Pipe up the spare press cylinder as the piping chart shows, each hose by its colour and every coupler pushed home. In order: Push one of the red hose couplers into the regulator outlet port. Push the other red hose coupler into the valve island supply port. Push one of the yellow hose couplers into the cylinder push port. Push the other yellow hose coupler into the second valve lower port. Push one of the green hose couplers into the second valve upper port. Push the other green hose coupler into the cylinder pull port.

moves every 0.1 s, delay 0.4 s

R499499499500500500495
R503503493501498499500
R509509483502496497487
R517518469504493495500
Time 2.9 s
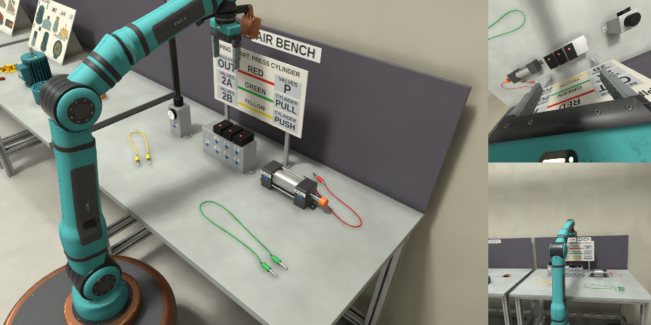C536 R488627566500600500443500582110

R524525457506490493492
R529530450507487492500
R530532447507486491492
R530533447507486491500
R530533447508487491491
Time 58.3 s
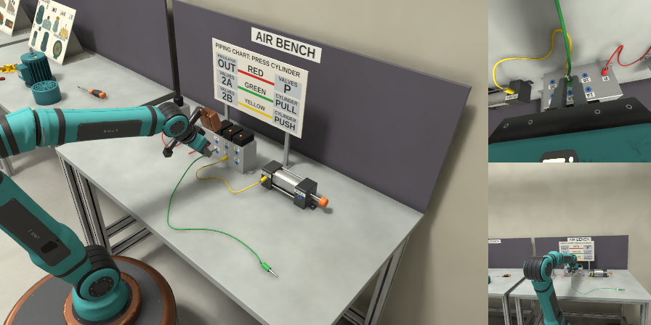C536 R472700539539582542427500568012

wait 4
R499499499
hold
hold
R506499499
R512499499501500499500
R515499502
R513499504
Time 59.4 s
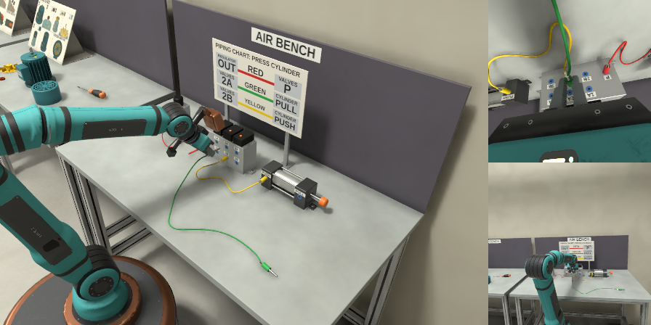C536 R474700541539582542427500568012

R510499506
R508499507
R508498509
R509499510
R511499511
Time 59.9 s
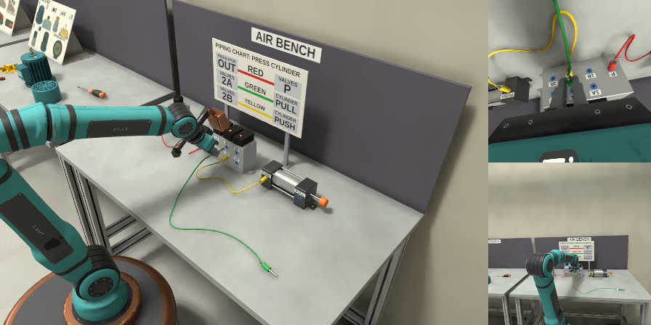C536 R479700541540581543427500568012

R511499511
R511499512
R511499511
hold
hold
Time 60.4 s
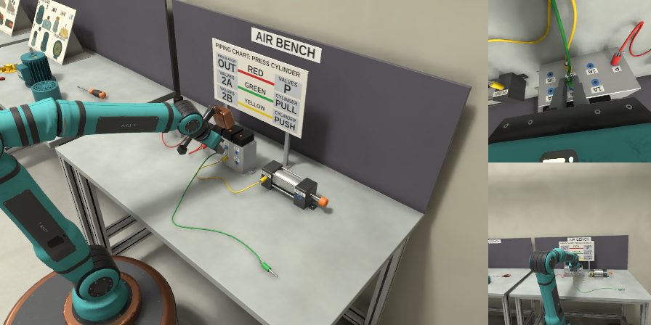C536 R483700546540581543427500568013

hold
R501499501
R499499498
R498499498
R498499497
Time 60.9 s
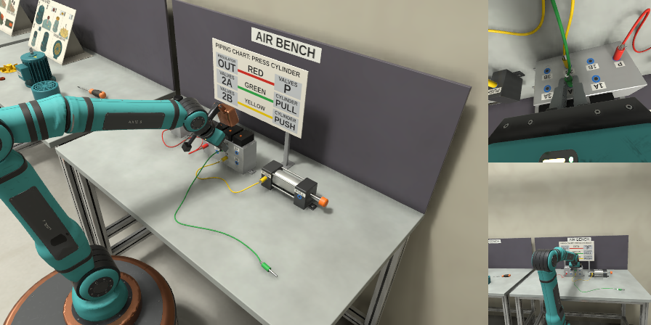C536 R485700548539582543427500568012

hold
hold
hold
R499499498500500500516
R499498499
hold
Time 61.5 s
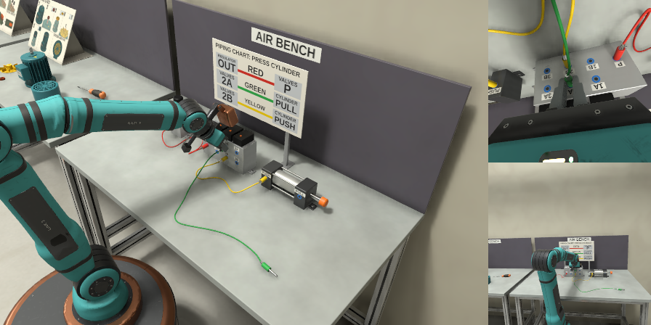C536 R485700548540581543427500568012

R498495498
R494487493
R491478485500502500500
R495477468500510500500
R504482452500519500500
R513492438500527499500
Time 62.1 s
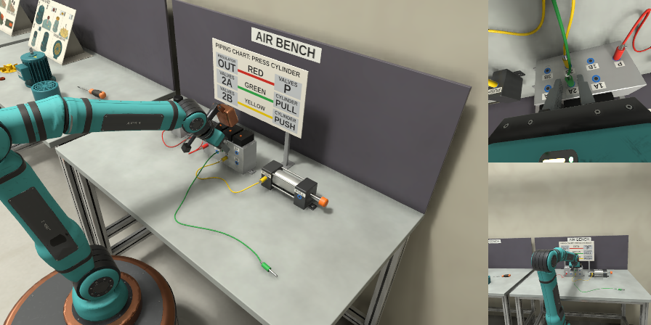C536 R485700548540581543427500568028

R519500431500531499500
R522505428500533499500
R522506427499534499500
R522506426499534499500
R521506426499535499503
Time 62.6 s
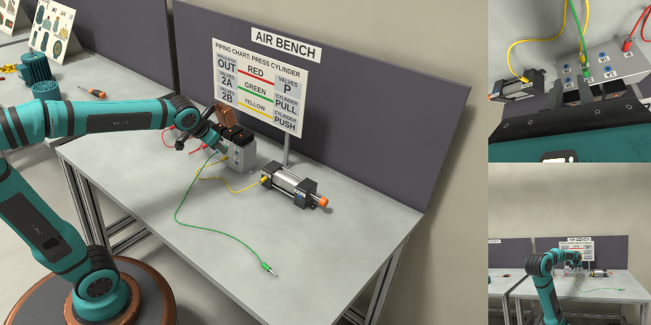C536 R485692533547581536441499580028

R521506425499535499500
R520506426499535499500
R520507426498534499500
R519507426498534499500
R518506426498535499500
